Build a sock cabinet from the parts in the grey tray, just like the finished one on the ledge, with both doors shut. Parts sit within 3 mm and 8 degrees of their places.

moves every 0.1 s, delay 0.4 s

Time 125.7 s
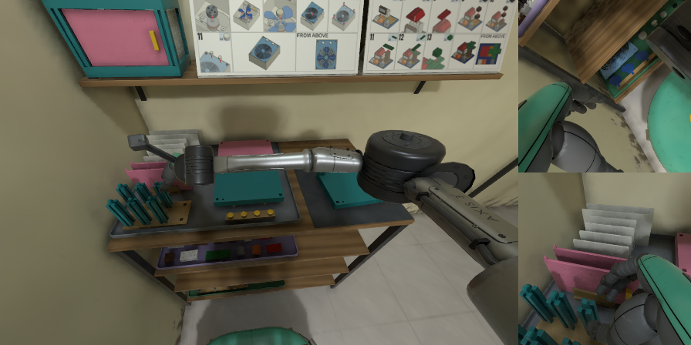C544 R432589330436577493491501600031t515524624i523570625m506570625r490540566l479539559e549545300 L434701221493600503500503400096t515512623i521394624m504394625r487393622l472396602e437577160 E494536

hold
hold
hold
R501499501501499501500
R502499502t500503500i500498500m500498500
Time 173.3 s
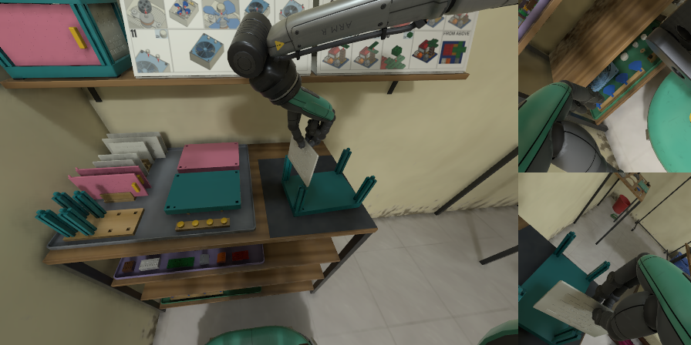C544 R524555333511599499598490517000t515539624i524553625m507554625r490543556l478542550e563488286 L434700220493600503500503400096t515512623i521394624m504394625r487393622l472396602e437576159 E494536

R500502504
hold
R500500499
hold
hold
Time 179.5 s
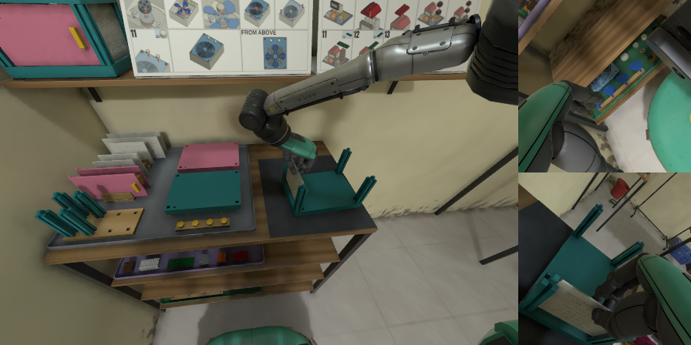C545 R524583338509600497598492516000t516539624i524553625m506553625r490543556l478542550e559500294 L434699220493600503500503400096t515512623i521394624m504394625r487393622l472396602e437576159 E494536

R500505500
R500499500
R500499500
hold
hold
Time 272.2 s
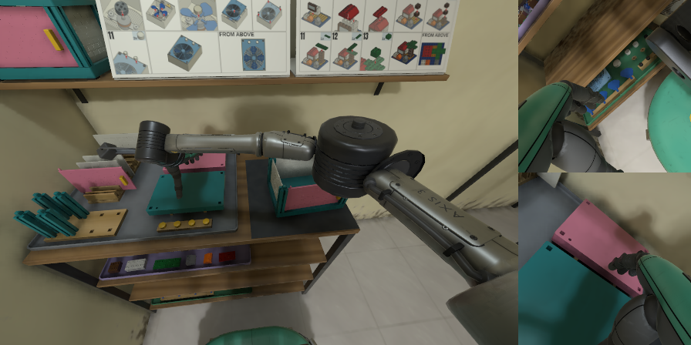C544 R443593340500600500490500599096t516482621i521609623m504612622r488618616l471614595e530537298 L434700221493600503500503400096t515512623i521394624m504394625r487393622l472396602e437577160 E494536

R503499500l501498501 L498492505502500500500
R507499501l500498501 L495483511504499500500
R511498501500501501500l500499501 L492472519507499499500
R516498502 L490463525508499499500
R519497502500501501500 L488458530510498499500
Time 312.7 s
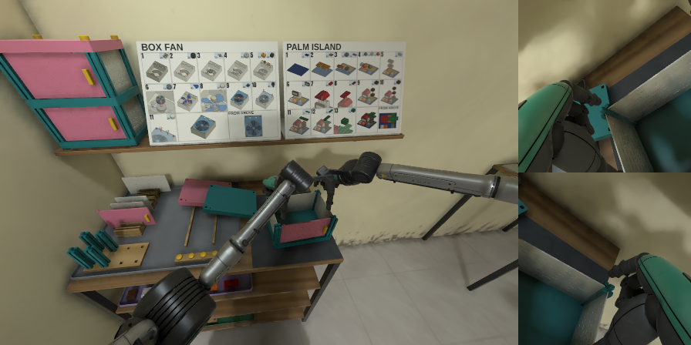C538 R554612361493600498488501599071t515488623i515606624m506544574r490540566l479538561e611537274 L513611352493600498521500402071t515512623i515395624m506456574r490460567l478461560e464584269 E494536

R472492508501502499500t500506500i500494500m500500498r500500498l500500499 L454493506500502498500t500490500i500506500e446500512
R465497511501502499500t500503500i500497500m501500500r501500500l501500500 L449498512500504497500t500494500i500505500e443497510
R463500511500503499500t500505500 L449502516500505496500t500495500i500505500r500499499e450498502
R463500511500503500500t500498500i500501500m500500501r500500501l500500501 L450502518500506495500t500499500i500501500e459500496
R463501511501503500500t500501500i500499500 L450502518500506495500t500499500i499500500e461498495
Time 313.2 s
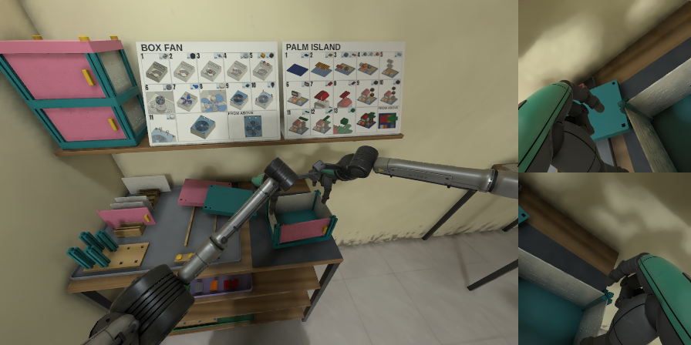C538 R546607363493600499490501599048t515504625i515589626m506544573r490540565l478539559e608536278 L497608354494600499519500402047t515496624i515411625m506456574r490460567l478461560e448585273 E494536

R463502511501502499500t500507500i500493500m500500499r499500498l500500499 L450503517501506495500i500499500e463497495
R463502511501503499500t500513500i500487500m500500497r500500497l501500497 L450503517501505496500
R463502511t500499500i500502500m500500501r500500501l501500500 L451503518501505496500
R463501512501502500500m500500501r500500502l500500501 L455504519501505496500
R464502514500502500500 L463507518
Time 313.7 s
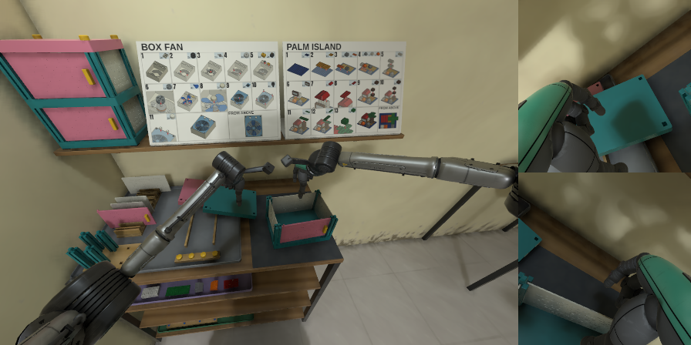C538 R529608369494600499494500600042t515507625i515586626m506544574r490540566l478539560e595537290 L474610362501600500510500400044t515494624i515413625m506456574r490459566l478461560e425584272 E494536

R465504516 L471509516500502499500
R466505517501501500500 L477510515
R468507517 L478511515
R472509516500500500500 L479512515
R478513514 L479512515
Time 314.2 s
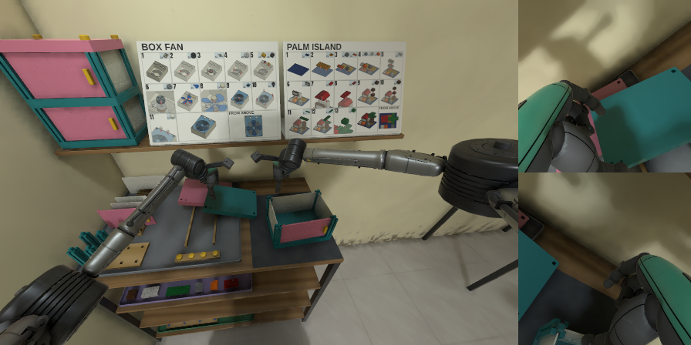C538 R510609376495600499498501600044t515506625i515587626m506543574r490540566l479539559e578539300 L454613371506600500502500400044t515494624i515413625m506456574r490459566l478461560e417582270 E494536

R488520510499500500500 L480511516
R496526506498500500500 L481511515
R500529504497500500500 L485509512
R500528503497500500500 L490506508
R500523502498500500500 L495502504
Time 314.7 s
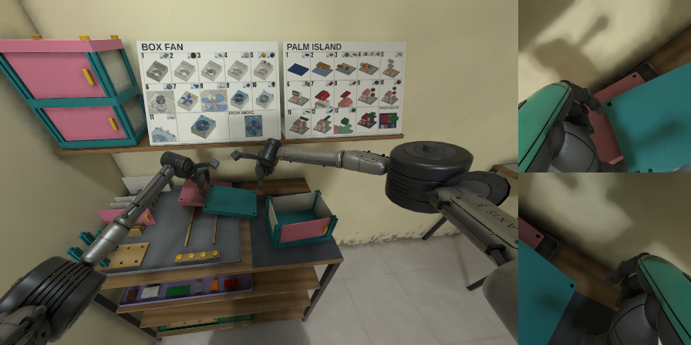C538 R497615383495600498498502600044t516506625i515587626m506543574r490540566l478539559e562544303 L443619379507600500502499400044t515494624i515413625m506456574r490459566l478461560e417578273 E494536

R500515502499500500500
R500507501
L500500499
R500500500500500500500
hold
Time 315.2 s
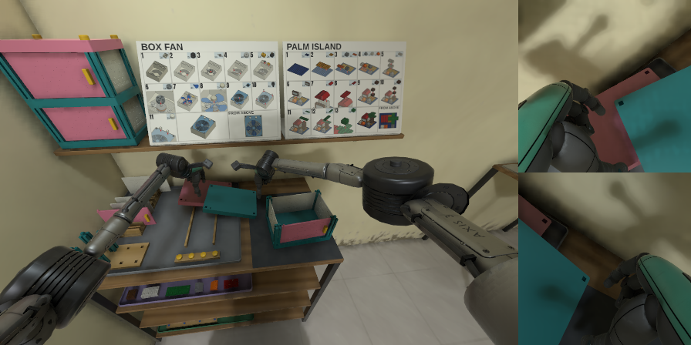C538 R497628385495600493498506600044t516506625i515587626m506543574r490540566l478539559e554551303 L438622383506600500502500400044t515494624i515413625m506456574r490459566l478461560e418576276 E494536

hold
hold
R501502500 L500501500
R501504500 L500503500
R500506499 L500504500
R500506500 L500504500
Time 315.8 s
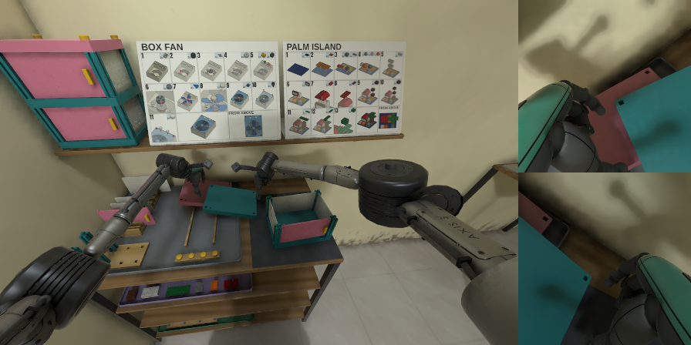C538 R497629385495600493498507600044t516506625i515587626m506543574r490540566l478539559e554551303 L438622383506600500502500400044t515494624i515413625m506456574r490459566l478461560e418576275 E494536

R500505500 L500504500
R500505500 L500503500500500499500
R500505499 L501503500
R501506499 L501503500
R500506499 L500504500
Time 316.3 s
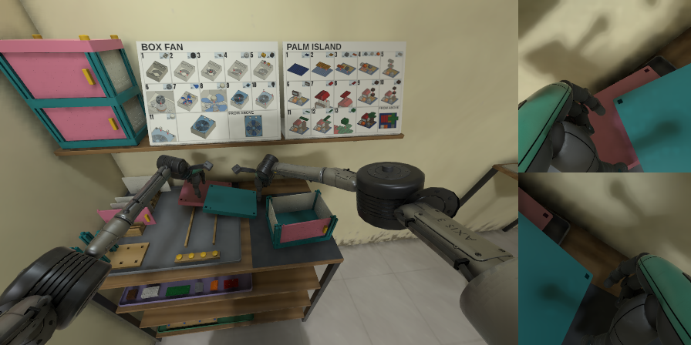C538 R497632385495600493498507600044t516506625i515587626m506543574r490540566l478539559e553553302 L437624383506600500502500400044t515494624i515413625m506456574r490459566l478461560e418577275 E494536

R500506500 L500504500
R500505500 L500503500
R501505500 L500503500
R500505500 L500503499
R500505500499500500500 L500503499
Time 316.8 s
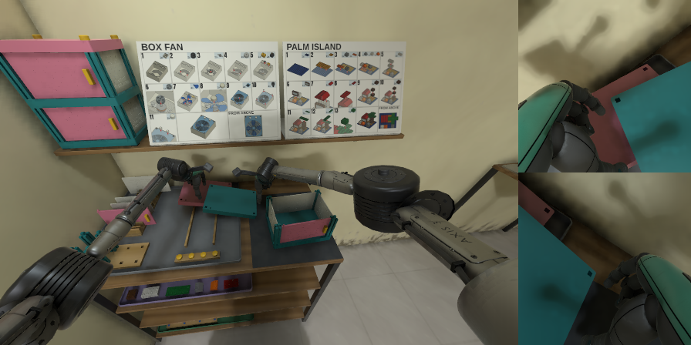C538 R497635385495600493498507600044t516506625i515587626m506543574r490540566l478539559e551554302 L438626383507600500502500400044t515494624i515413625m506456574r490459566l478461560e419577276 E494536

R500505499 L500503500
R500506499 L500504500
R500506500 L500504500
R500505500 L500504499
R500505500 L500503500
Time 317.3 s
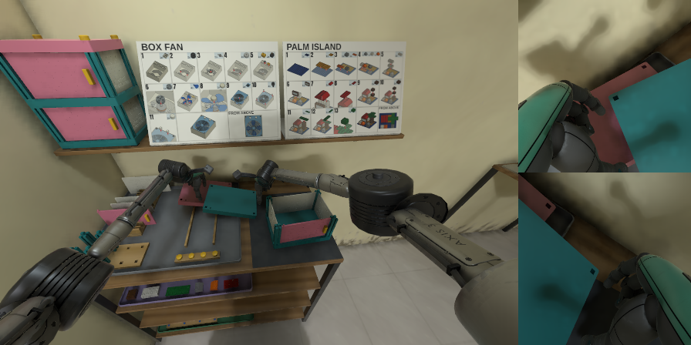C538 R497638385495600492498508600044t516506625i515587626m506543574r490540566l478539559e550556302 L438628383507600500502500400044t515494624i515413625m506456574r490459566l478461560e419577275 E494536

R500505500 L500503500
R500506500 L500503500
R500506499 L500504499
R500506499 L500504500
R501505500 L500504500
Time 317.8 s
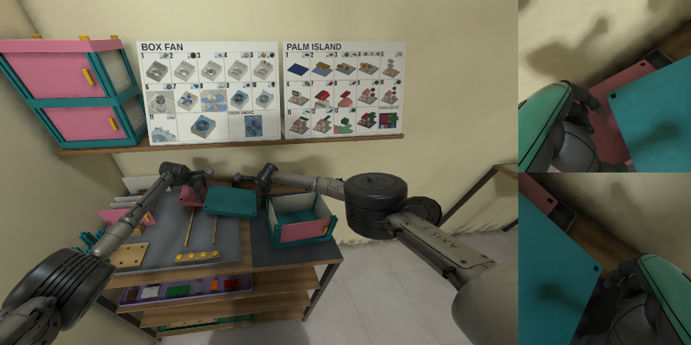C538 R497640385495600492498508600044t516506625i515587626m506543574r490540566l478539559e548558301 L438630383507600500502500400044t515494624i515413625m506456574r490459566l478461560e420578275 E494536

R500505500 L500503500
R500505500 L500503499
R500505500 L500503500
R500506500 L500504500
R500506500 L500504500
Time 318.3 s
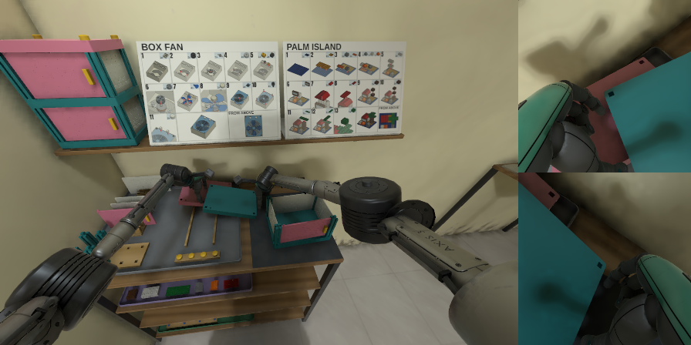C538 R497644385495600492498508600044t516506625i515587626m506543574r490540566l478539559e546560300 L438632383507600500502500400044t515494624i515413625m506456574r490459566l478461560e420578275 E494536

R500505500 L500503500
hold
L500500500
hold
hold
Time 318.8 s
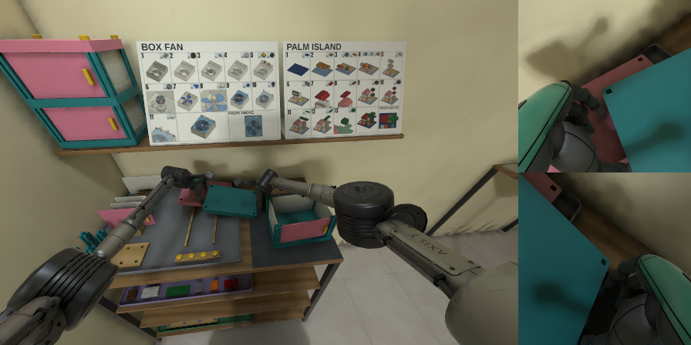C538 R497647385495600492498508600044t516506625i515587626m506543574r490540566l478539559e543561299 L437634383507600500502500400044t515494624i515413625m506456574r490459566l478461560e421578276 E494536

R500500500501500500500
R500501499503501501500
R500502499503502501500
R500502499502501500500
hold
hold
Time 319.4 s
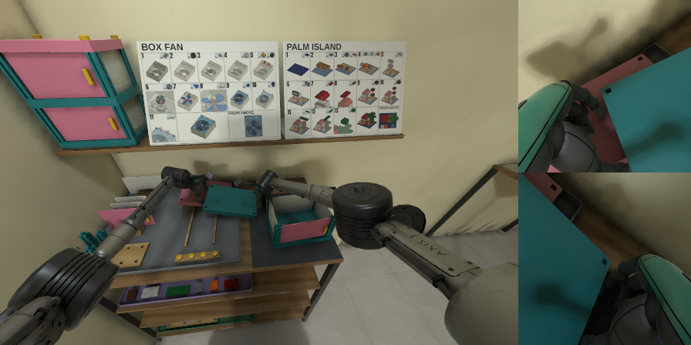C538 R497647385495600494498506600044t516506625i515587626m506543574r490540566l478539559e544562299 L437634383507600500502500400044t515494624i515413625m506456574r490459566l478461560e421578276 E494536

R500499500
R498499500 L503500500
R495498500 L505500500
R493498500 L507501500
R493498500 L507501500
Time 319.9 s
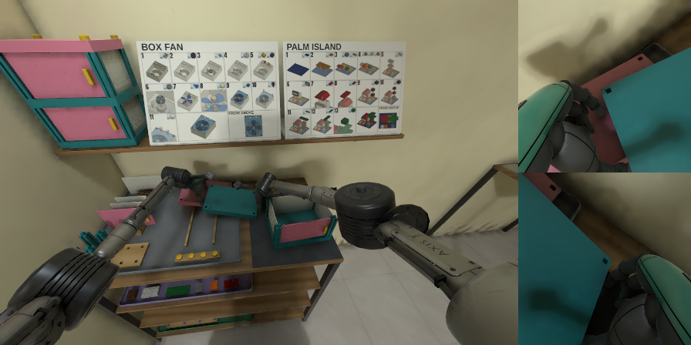C538 R497647385495600496499504600044t516506625i515587626m506543574r490540566l478539559e545562299 L437634383507600500502500400044t515494624i515413625m506456574r490459566l478461560e421578276 E494536

R491498499t501501500i500498500 L508502500
R491497499t503507500i501493500m500500498r500500498l500500499 L508502500
R491497499t504513500i502487500m500500497r500500497l501500497 L508502500t504500500
R490498499t505513500i503487500m500500497r500500497 L509502500
R489498498t505508500i503492500m500500497r500500497l501501497 Lt506501501i503500501
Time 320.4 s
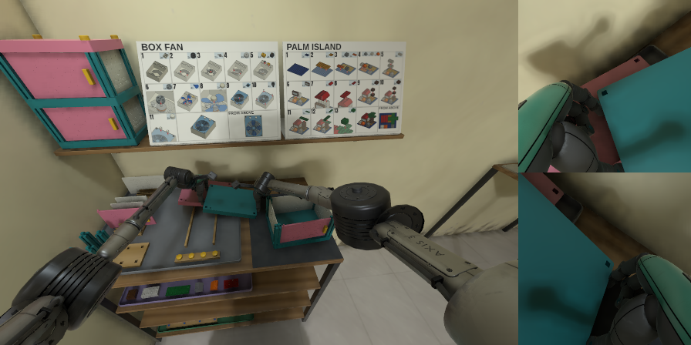C538 R495647385495600496500504600044t511506624i513587625m506544574r490540566l478539559e542562299 L440634384507600500503500400044t512494624i513413625m506456574r490459566l478461560e422578276 E494536

Rt504501500i502498500m500500497r500500497 L509502499t508501501i504500501
R488497497t504498500i502500500m500500497r500500497l500500498 L509502499t510500501
Rt505496500i502501500m500500497l500500498 L510503499i505500501
R487497498t505496500r500501499 Lt512500501i506500501
Rt506495500i503501500m500500501l500500501 Lt512501501
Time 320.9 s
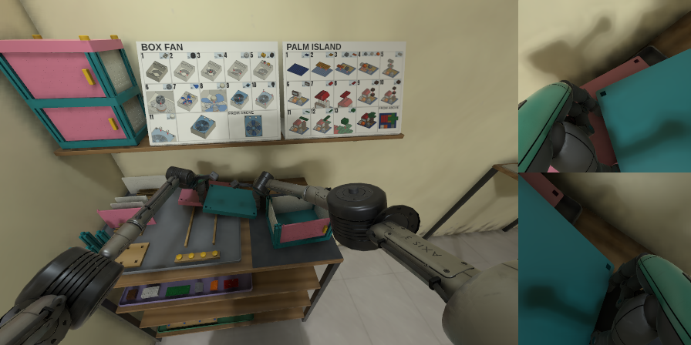C538 R495647385496600496501504600033t510515624i513582625m507544569r490540562l479540556e541562299 L440634384506600500503500400044t510494624i512413625m506456574r490459566l478461560e423578276 E494536

R487498497t506495501m500500502r500501501 Lt507497500i504504500m500500499
Ri502502501m500500503r500500502l500500502 Lt505491500i503510500m500500497r500500498l501500498
Rt506494501m500500503r500500502l501500502 Lt505483499i503518499r500500497
Rr500500502 Lt506483499m500500497l501500497
Rm500500502r500500502l500499502 Lt505492500i503510500m500500497r500500497
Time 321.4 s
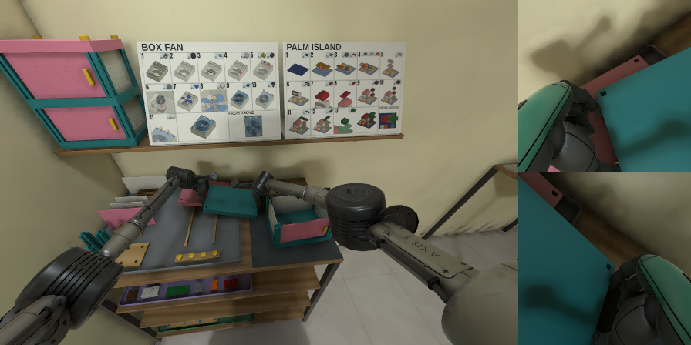C538 R495647386496600496501504600035t509513624i513584625m507544568r490541560l478540555e540562299 L440635384506600500503500400044t511494624i513413625m506456574r490459566l478461560e423578276 E494536

R487497497500498502500 L510502499t504503500i502502500m500500497r500500497l501500498
R487495497500499502500m500500501 L511500498500501499500t504506501i502500501m500500497l500500498
R488494497500500502500r500500501 L510499498500500499500t504507501i502499501m500500497r500499497l500500498
R488493498m500500501 L510500499500500498500t504507501i502498500r500499499l500499499
R488492497500500501500 L510500499499500498500t505507501i502498500m500500501r500499500
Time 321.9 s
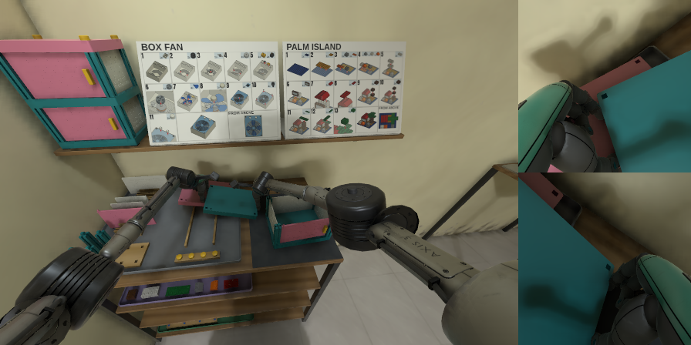C538 R495647385496600496501504600037t508512624i512584626m507543572r490541564l478539558e541562299 L440634384506600501504500400030t511482624i513419625m506456569r490460562l479460556e423578276 E494536

R488492498 L510499499499500498500t505507501i502497500m500500503r500500502l500500501
R488492498500500501500 L510499499500500498500r500500502l500501502
R488493498500500502500 L510500499500500498500t506507500m500500503r500500503
R489492497500500502500 L510499499500500499500t507507500r500500502l500500502
R489492497 Lm500500502r500500502
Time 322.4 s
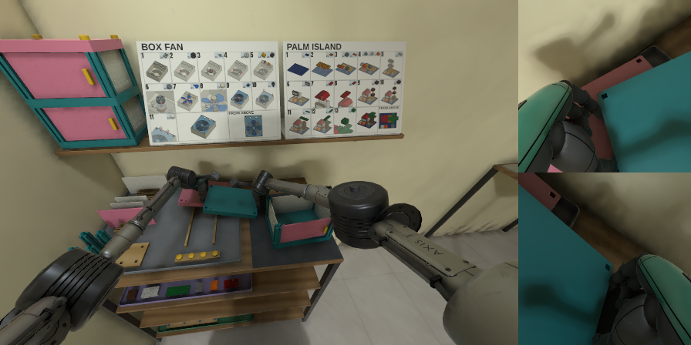C538 R495645385495600496504504600037t507512624i513583626m506543573r490541564l478539558e542561299 L440634383506600500507500400033t508485624i513417625m506456568r490459560l479460555e423579276 E494536

R489491497500499501500 L511500499i502497500
R489491497 Lm500500501
R489490497 Ll501501501
R488491498 Lt508507501m500500501r500501501
R488491498
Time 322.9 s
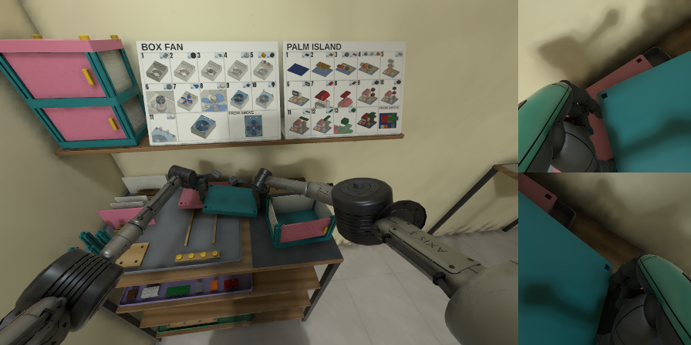C538 R495642385495600496506504600037t505512624i513584626m506543573r490541564l478539558e543559300 L440634383505600501509500400034t507486623i513416625m506456572r490459564l478460557e423579276 E494536

R489491497
R489491497
R489491497
R488491497
R488491497
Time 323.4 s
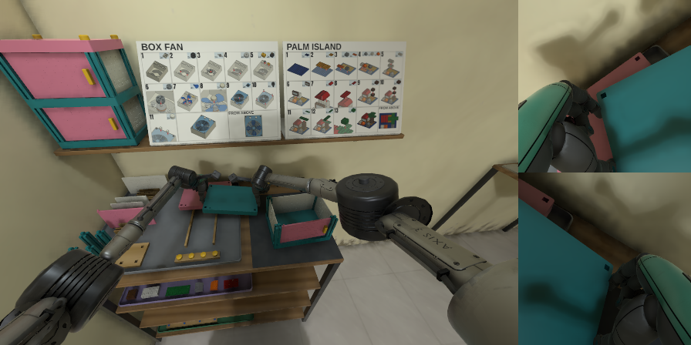C538 R495640385495600496506504600037t505512624i513584626m506543573r490541564l478539558e546557301 L440634383506600500509500400035t507486624i513416625m506456573r490460565l479461558e423579275 E494536

R488492497
R489492497
R489492497
R489492497
R488492497
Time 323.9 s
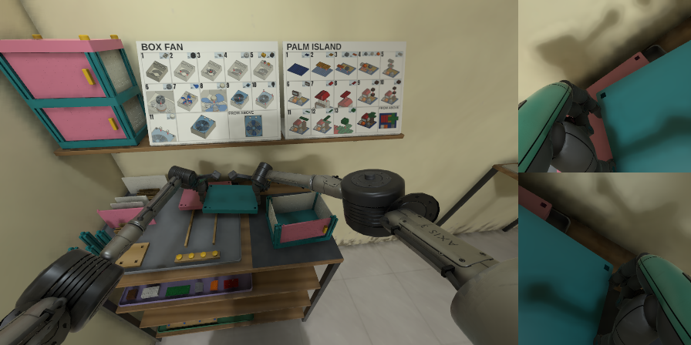C538 R495637385495600496506504600037t505512624i513584626m506543573r490541564l478539558e547556301 L440634383506600500509500400035t507486624i513416625m506456573r490460565l479461558e423579275 E494536

R488493497
R488493497
R488494497
R488494497
R489495497
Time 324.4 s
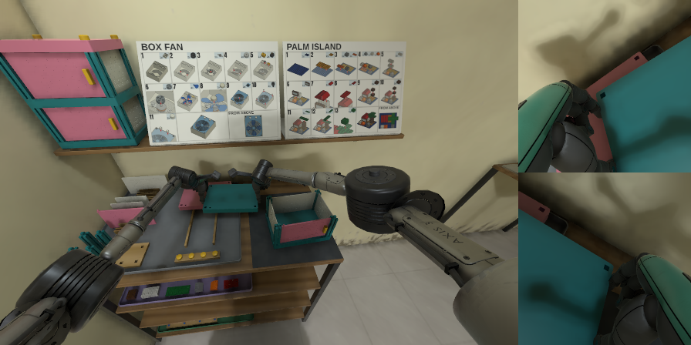C538 R495634385496600496506504600037t505512624i513584626m506543573r490541564l478539558e548554302 L440634383506600500509500400035t507487624i513416625m506456573r490460565l479461558e423579275 E494536

R489495497
L512497501
hold
hold
R488498496
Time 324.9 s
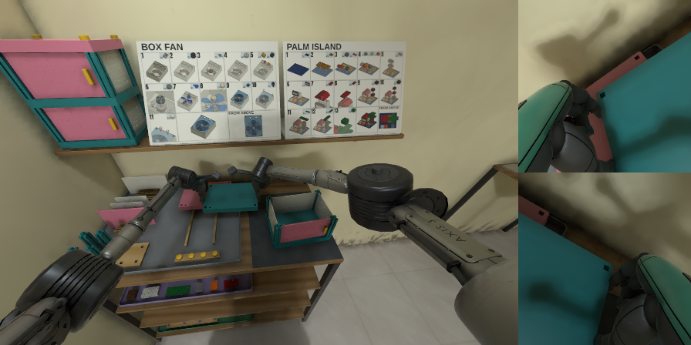C538 R495632385496600496505504600037t505512624i513584626m506543573r490541564l478539558e549553302 L440634383506600500509500400035t507487624i513416625m506456573r490460565l479461558e423579275 E494536

L511498500
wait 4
L511496500
R488496496 L511494500
R488493495 L511492499
R488491494 L511489498
R488489494500498502500 L510488497501501498500
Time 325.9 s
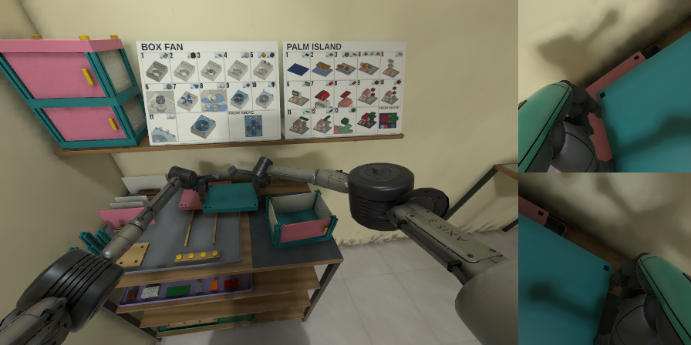C538 R495632385496600496506504600037t505512624i512584626m506543573r490541564l478539558e549553302 L440634383506600500509500400035t507487624i513416625m506456573r490460565l479461558e423579275 E494536

R488488494 L510486496
R488485495500497501500 L510483496501501499500
R488484493 L510482496
R488484493 L510482494501500499500
R488486493501498502500 L510483494
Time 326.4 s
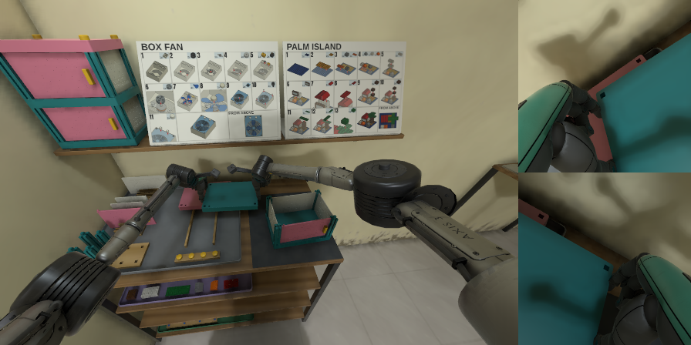C538 R495629384495600496505504600037t505512624i512584626m506543573r490541564l478539558e552551303 L440630382506600501510500400035t507487624i513416625m506456573r490460565l479461558e421580274 E494536

R488485493 L510483495
R489485492 L510483495
R489486492500497502500 L511484493500501499500
R490487491 L512485493
R492487490 L513487492
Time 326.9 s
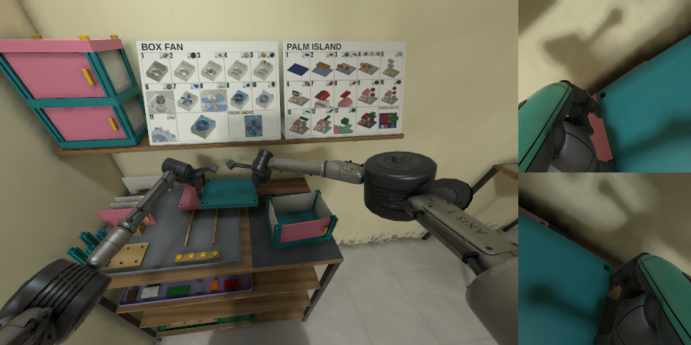C538 R495622383496600498504503600037t505512624i512584626m506543573r490541564l478539558e556547304 L440622379506600502511501401036t507487624i512416625m506456573r490460565l479461558e418581272 E494536

R493488488 L514489490501501498500
R494490488500497501500 L515491488
R495491487 L516490488500501499500
R496491486 L517491488
R496491485 L517492487500501499500
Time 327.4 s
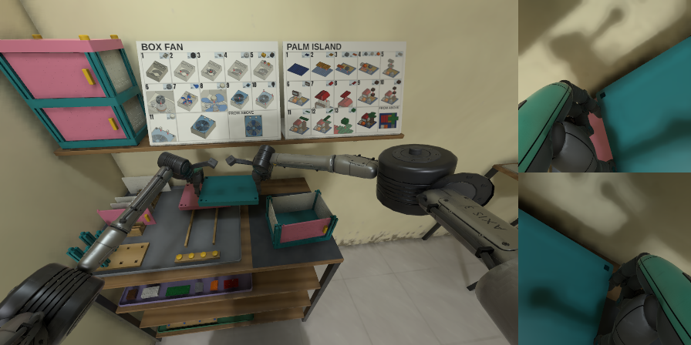C538 R496617379495600498503502600037t505512624i512584626m506543573r490541564l478539558e561544303 L441616375506600503513502401036t507487624i512415625m506456573r490460565l479461558e415582270 E494536

R496491485 L516493487
R496491486499497501500 L516493486500501498500
R496491486 L516493487
R496491486 L516492487500501499500
R496492486 L516492487500501499500
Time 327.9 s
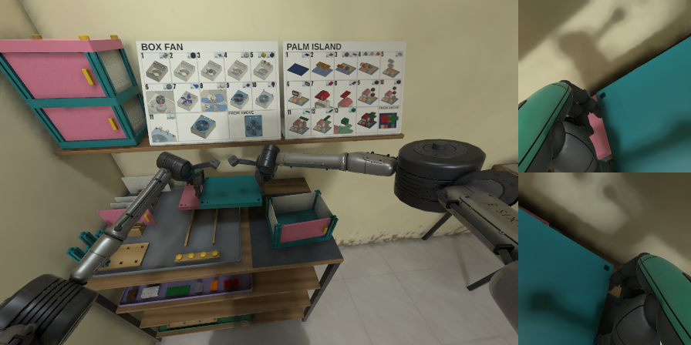C538 R498614374495600498501502600037t505512624i512584626m506543573r490541564l478539558e568541302 L444613369505600502514502401036t507487624i512415625m506456573r490460565l479461558e413584266 E494536

R496494487500498502500 L516493488500501499500
R495494490500497501500 L514494491
R494494492 L513496493
R492494493 L511497495
L511498496
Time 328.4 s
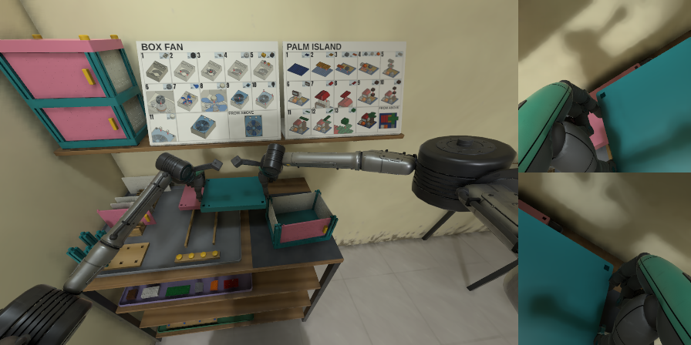C538 R501611369495600498500502600037t504512624i512584626m506543573r490541564l478539558e574539301 L447610363506600503515502401036t507487624i512415625m506456573r490460565l479461558e412586264 E494536

R491497496 L510497498
hold
hold
hold
hold
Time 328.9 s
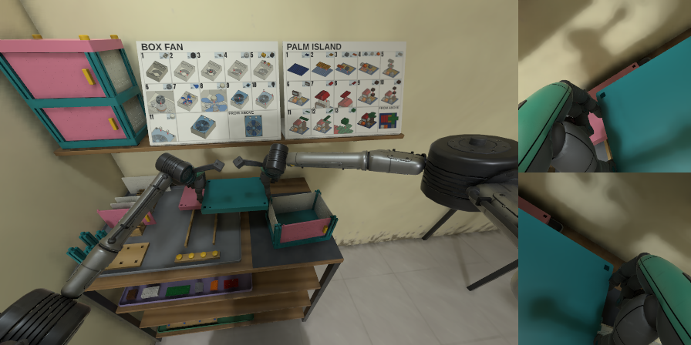C538 R503610367496600497499503600037t504512624i512584626m506543573r490541564l478539558e576538300 L448609361506600502516501401036t507487624i512415625m506456573r490460565l479461558e412586263 E494536

R491497497 L511499499
R493497497 L512499499
R496497496 L515499499
R498497496 L517498497500501499500
R500498496500498502500 L520498496
R503499496 L521498497
R506498496500498501500 L523499497
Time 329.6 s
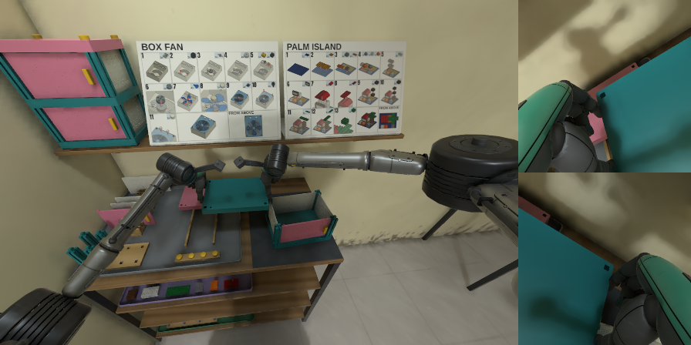C538 R504610367496600497499503600037t505512624i512584626m506543573r490541564l478539558e577538300 L449609361506600502516501401036t507487624i512415625m506456573r490460565l479461558e413586263 E494536

R508497496 L523499497
R509498496500498501500 L522500496500501498500
R509499496 L521499496
R510499497500498501500 L521499496500501499500
R511498497 L521498496
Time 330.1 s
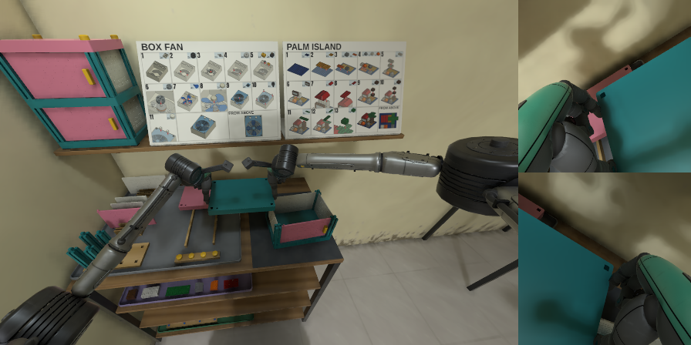C538 R511610366495600497498503600037t505511624i512584626m506543573r490541564l478539558e582538298 L456609359506600502516501401036t507487624i512415625m506456573r490460565l479461558e416587264 E494536

R512498497 L521498497
R512499497 L520498496500500499500
R512500497499499501500 L519499496
R512499497i502502499 L519499496
R512498497500499500500 L520498496500500500500
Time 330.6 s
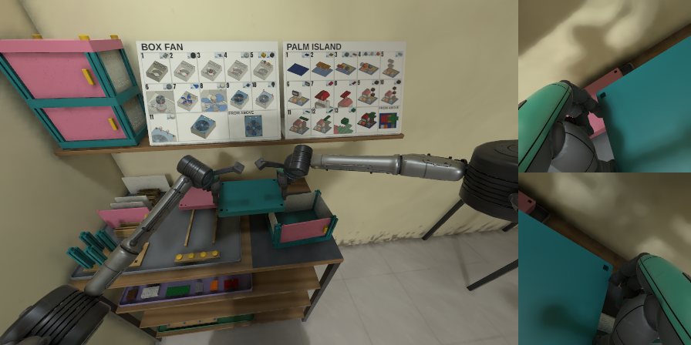C538 R518610365495600497497503600038t506511624i513584626m506543573r490541564l478539558e589538294 L463609358506600502517501401036t509488624i513415625m506456573r490460565l479461558e419588265 E494536

R513498497500499500500 L520498496
R513499497i501502500 L519498497
R512499498500499501500 L518499497
R512499498 L518499497
R513499498 L519499495500499499500
